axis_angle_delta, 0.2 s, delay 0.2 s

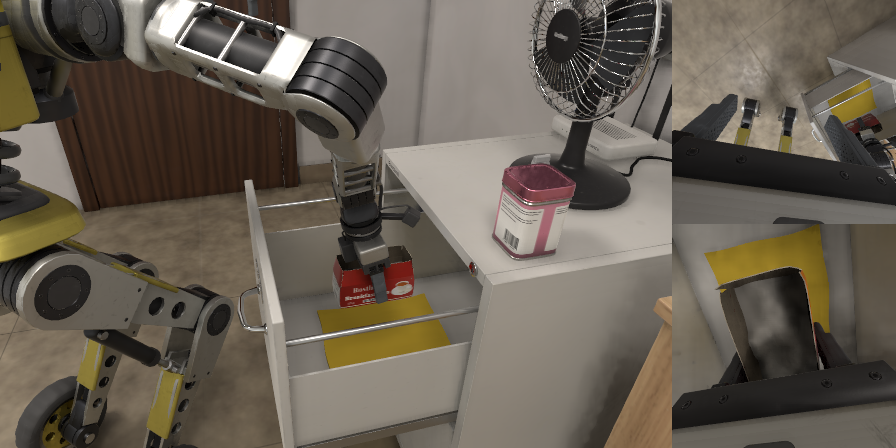R 267 -471 197, 14 -14 -98, -70 -71 0, 65. L 466 -14 607, 0 0 -100, 0 -100 0, 110. Camera -366 -773 767, 72 44 -53, 52 -86 -1

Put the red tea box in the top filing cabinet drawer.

right position: 0.3 -0.1 -3.7; rotation: -0.67 -0.70 0.23 0.1; gripper: 6.1
left position: 0.0 0.0 0.0
